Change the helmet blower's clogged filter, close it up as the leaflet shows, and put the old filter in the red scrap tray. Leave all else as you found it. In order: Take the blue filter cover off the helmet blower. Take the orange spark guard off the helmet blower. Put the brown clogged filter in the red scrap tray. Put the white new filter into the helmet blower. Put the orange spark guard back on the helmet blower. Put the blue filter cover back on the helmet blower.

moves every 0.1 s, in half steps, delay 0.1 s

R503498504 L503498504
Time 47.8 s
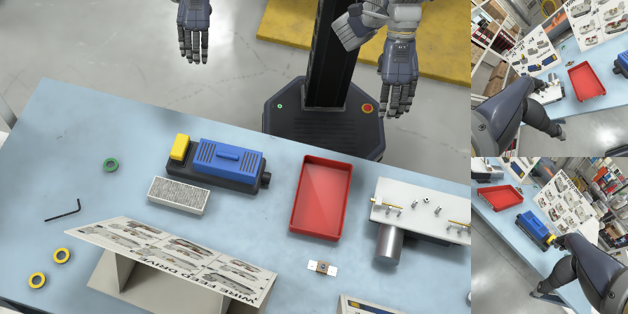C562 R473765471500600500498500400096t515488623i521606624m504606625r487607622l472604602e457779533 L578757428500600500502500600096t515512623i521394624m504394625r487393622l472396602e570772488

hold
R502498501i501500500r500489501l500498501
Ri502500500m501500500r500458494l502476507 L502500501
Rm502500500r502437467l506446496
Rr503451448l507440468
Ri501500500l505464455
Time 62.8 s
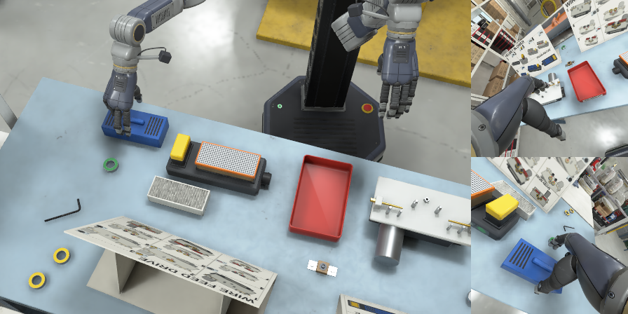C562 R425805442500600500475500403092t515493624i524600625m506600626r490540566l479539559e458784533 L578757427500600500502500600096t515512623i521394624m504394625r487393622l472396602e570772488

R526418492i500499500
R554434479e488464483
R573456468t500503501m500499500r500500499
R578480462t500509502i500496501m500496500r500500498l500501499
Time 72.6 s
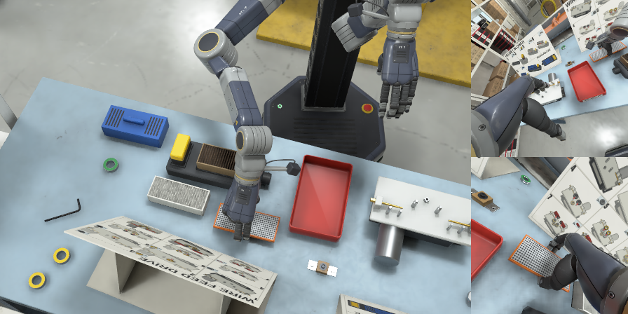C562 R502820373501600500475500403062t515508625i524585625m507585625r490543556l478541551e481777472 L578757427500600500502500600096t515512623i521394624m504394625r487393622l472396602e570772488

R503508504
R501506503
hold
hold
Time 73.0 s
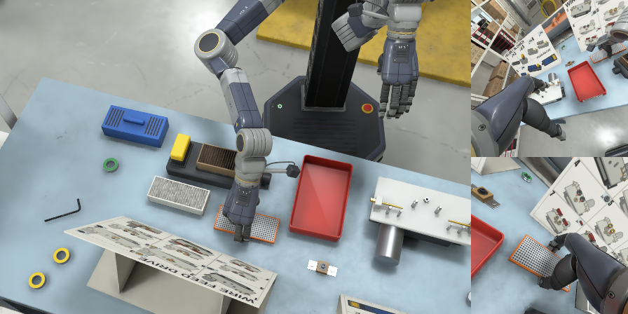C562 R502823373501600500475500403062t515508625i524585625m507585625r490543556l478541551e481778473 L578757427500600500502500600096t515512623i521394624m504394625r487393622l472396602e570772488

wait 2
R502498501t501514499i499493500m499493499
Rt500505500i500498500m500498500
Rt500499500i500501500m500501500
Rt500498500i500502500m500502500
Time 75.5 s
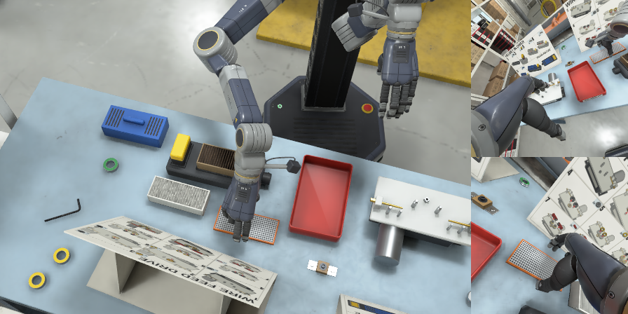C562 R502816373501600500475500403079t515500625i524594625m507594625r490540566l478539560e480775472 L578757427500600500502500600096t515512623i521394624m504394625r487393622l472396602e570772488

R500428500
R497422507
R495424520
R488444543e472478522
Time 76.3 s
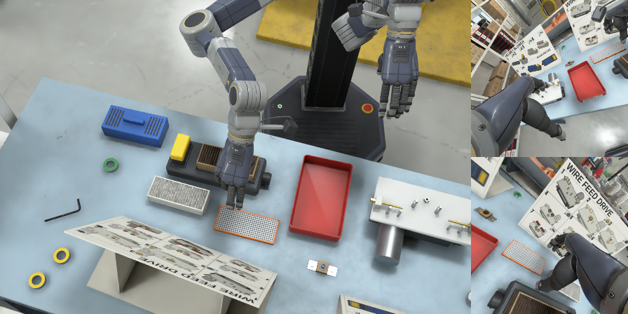C562 R498792386500600500475500403079t515500625i524594625m507594625r490540566l478539560e471766479 L578757428500600500502500600096t515512623i521394624m504394625r487393622l472396602e570772488

R482502571
R485502564
R487500556
R486504547
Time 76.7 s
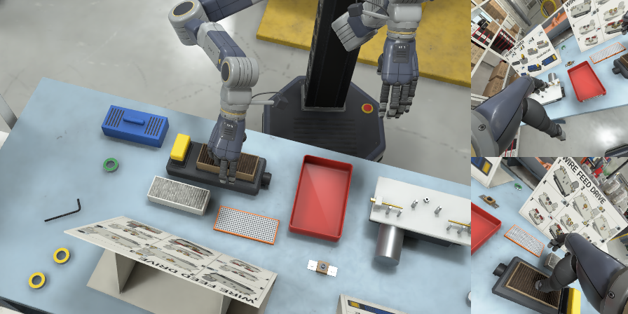C562 R493793401500600500475500403079t515500625i524594625m507594625r490540566l478539560e463770491 L578757427500600500502500600096t515512623i521394624m504394625r487393622l472396602e570772488

R489510541
R494518531e490512526
R500524518
R500522509
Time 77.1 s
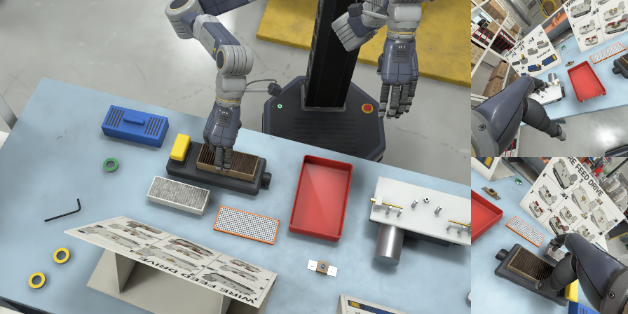C562 R490795410501600500475500403079t515500625i524594625m507594625r490540566l478539560e460773499 L578757427500600500502500600096t515512623i521394624m504394625r487393622l472396602e570772488

R503518504
R503514504
R501508503
hold
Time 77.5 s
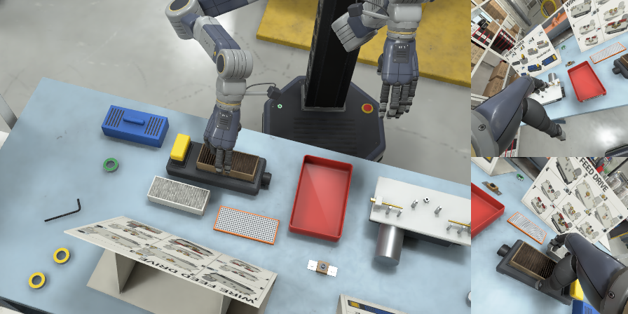C562 R490800411501600500475500403079t515500625i524594625m507594625r490540566l478539560e460776501 L578757427500600500502500600096t515512623i521394624m504394625r487393622l472396602e570772488

hold
hold
R502502501
R501506503
R501510503
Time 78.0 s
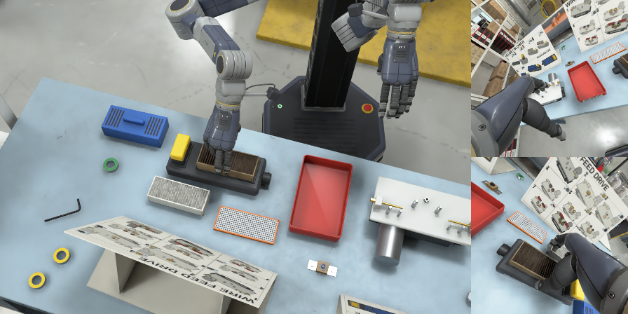C562 R490801411501600500475500403079t515500625i524594625m507594625r490540566l478539560e460777501 L578757427500600500502500600096t515512623i521394624m504394625r487393622l472396602e570772488

R501514503
R501518503
R501520503
R501518503
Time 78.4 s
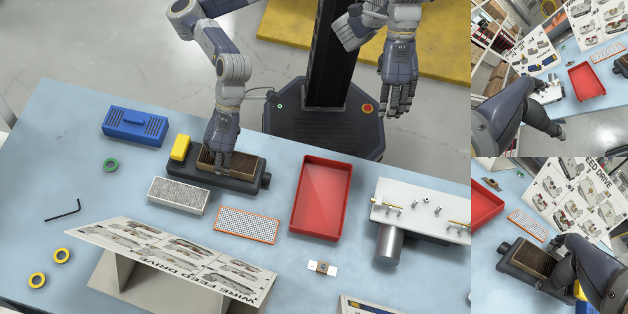C562 R490804411501600500475500403079t515500625i524594625m507594625r490540566l478539560e461779502 L578757427500600500502500600096t515512623i521394624m504394625r487393622l472396602e570772488

R502516501
R504512502
R502508501
R502506501
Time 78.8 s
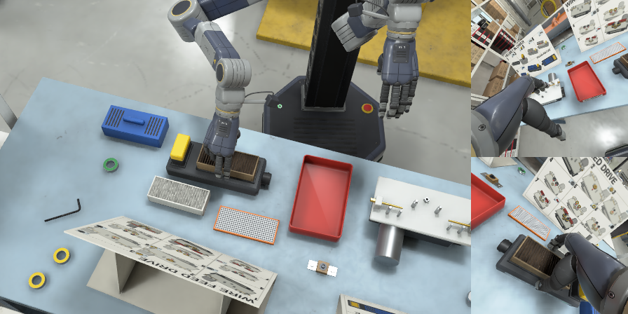C562 R490808411501600500475500403079t515500625i524594625m507594625r490540566l478539560e461781503 L578757427500600500502500600096t515512623i521394624m504394625r487393622l472396602e570772488

Re499496502
R501500503
hold
hold
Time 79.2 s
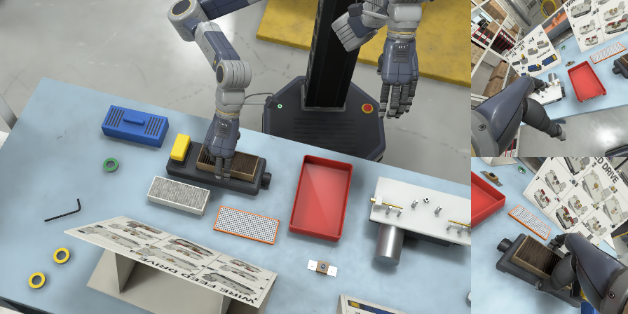C562 R490809411501600500475500403079t515500625i524594625m507594625r490540566l478539560e461781503 L578757427500600500502500600096t515512623i521394624m504394625r487393622l472396602e570772488

hold
Rt500504500i500494500m500495500
hold
Rt500504500i500495500m500495500
Rt500504500i500494500m500495500
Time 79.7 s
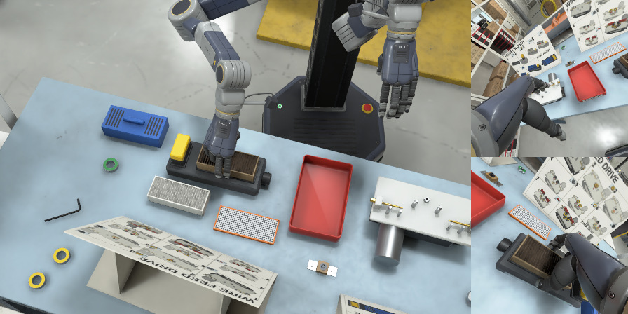C562 R490809411501600500475500403071t515503625i524589625m507589625r490540566l478539560e461781503 L578757427500600500502500600096t515512623i521394624m504394625r487393622l472396602e570772488

Rt500504500m500495500
Rt500504500i500495500m500495500
Rt500504500i499500500m500495500
Rt500504500m499500500
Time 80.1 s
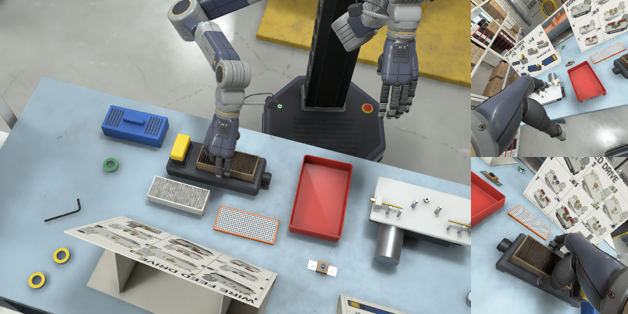C562 R489809411501600500475500403062t515508625i524584625m507584625r490540566l478539560e461781503 L578757427500600500502500600096t515512623i521394624m504394625r487393622l472396602e570772488

Rt500504500m500501500
Rt500504500m500501500
Rt500504500
Rt500504500
Rt500506499i500495500m500496499l501500499
Rt501515498i500491500m500491499r500500497l501500497
Rt501522496i500487499m500488498
Rr500500497l501500497
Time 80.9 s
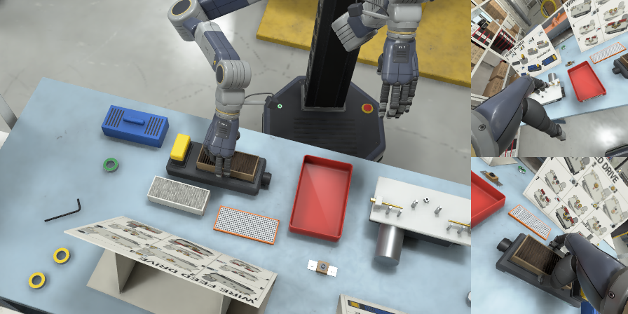C562 R490809411501600500475500403056t515514624i523584625m507584625r490540565l479539558e461781503 L578757427500600500502500600096t515512623i521394624m504394625r487393622l472396602e570772488

Rt501524496i499487499m499487498r500500497
R504496502l500500498
Rr500500497l500500498
R503492504
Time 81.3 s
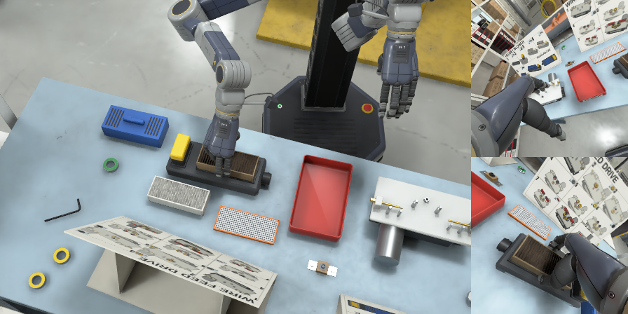C562 R490809411501600500475500403054t515514624i524583625m506583625r490540561l479539555e461781503 L578757427500600500502500600096t515512623i521394624m504394625r487393622l472396602e570772488

R503490504m500488498r500501497l500501498
R503488504
R503486504
R504486502r500501498l500501499
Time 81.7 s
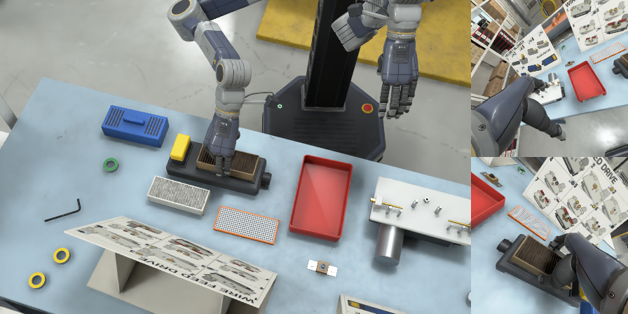C562 R490808411501600500475500403054t515514624i524583625m506584625r490541558l479540553e461781503 L578757427500600500502500600096t515512623i521394624m504394625r487393622l472396602e570772488

R504486502
R502490501
R502492501t502524496r500502499l500501499
R502494501
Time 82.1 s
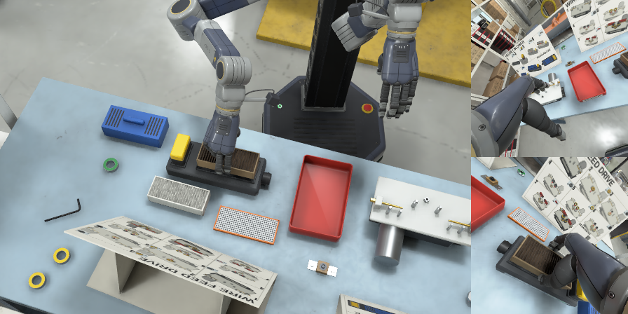C562 R490806411501600500475500403054t515514624i524583625m506583625r490541556l478541552e461779502 L578757427500600500502500600096t515512623i521394624m504394625r487393622l472396602e570772488

hold
hold
R501492503
R499488502
R502482501
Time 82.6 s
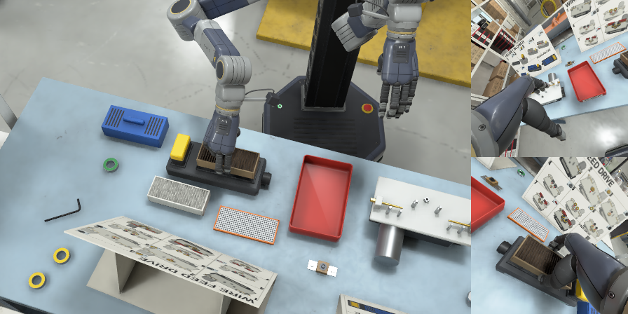C562 R490805411501600500475500403054t515514624i524583625m506583625r490543556l478542551e461779502 L578757427500600500502500600096t515512623i521394624m504394625r487393622l472396602e570772488

R504478500
R504472502
R502466501
R504460500500494500500e495474491
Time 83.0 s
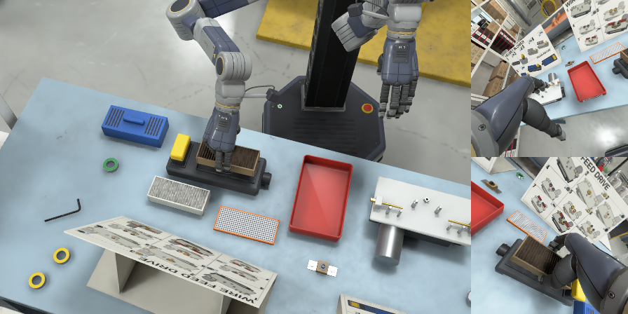C562 R490801410501600500475500403054t515514624i524583625m506583625r490543556l478542551e461777501 L578757427500600500502500600096t515512623i521394624m504394625r487393622l472396602e570772488

R509456500500488500500
R521460497499478502500
R537468493499470502500
R545480490500466500500
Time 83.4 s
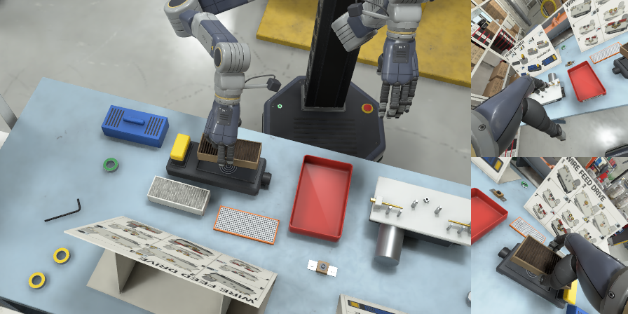C562 R492792410500600500485500401054t515514624i524583625m506583625r490543556l478542551e460772499 L578757427500600500502500600096t515512623i521394624m504394625r487393622l472396602e570772488

R548492488500464500500
R552498485500464500500
R554498484498466499500e513498473
R553500486498466499500
